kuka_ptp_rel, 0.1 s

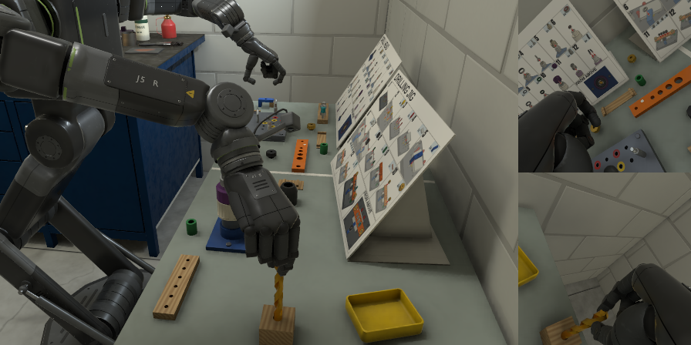R joints 103 60 -122 85 53 -63 92, 549 -500 942, 5 -7 -100, 62 -78 8, 0, tips 15 36 124, 17 59 125, 6 44 69, -10 40 61, -21 40 55. L joints 76 71 -81 126 51 -68 62, 432 272 971, 0 0 -100, -100 0 0, 33, tips 15 -14 108, 16 -80 109, 6 -44 74, -10 -41 66, -22 -40 60. Torso joints 328. Base. Camera 595 -978 1334, -13 88 -46, 99 14 -1

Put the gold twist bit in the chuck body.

R: GRIP(0.0)
R: SET_middle({middle_x 0.0, middle_y 0.0, middle_z -0.9})
R: SET_ring({ring_x 0.1, ring_y 0.4, ring_z -1.5})
L: GRIP(32.8)
